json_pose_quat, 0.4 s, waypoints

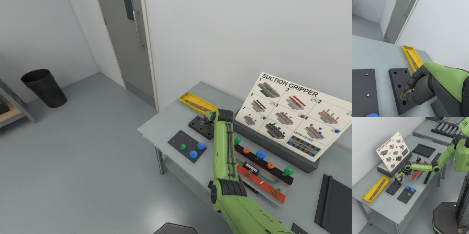R 646 -76 964, 0 0 -100, 98 22 0, 6, tips 15 36 125, 23 56 126, 7 58 126, -10 42 58. Base. Camera 128 13 1598, 66 11 -74, 17 -99 0
{"arm": {"position": [0.646, -0.076, 0.964], "rotation": [0.003, 0.626, 0.780, 0.000], "gripper": 0.006, "thumb": [0.015, 0.036, 0.125], "index": [0.023, 0.056, 0.126], "middle": [0.007, 0.058, 0.126], "ring": [-0.010, 0.042, 0.058]}, "base": [0.000, 0.000, 0.000]}

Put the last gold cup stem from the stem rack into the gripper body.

{"arm": {"position": [0.555, -0.123, 0.984], "rotation": [0.000, 0.667, 0.745, -0.003], "gripper": 0.000, "thumb": [0.015, 0.045, 0.123], "index": [0.023, 0.052, 0.125], "middle": [0.006, 0.052, 0.124]}}
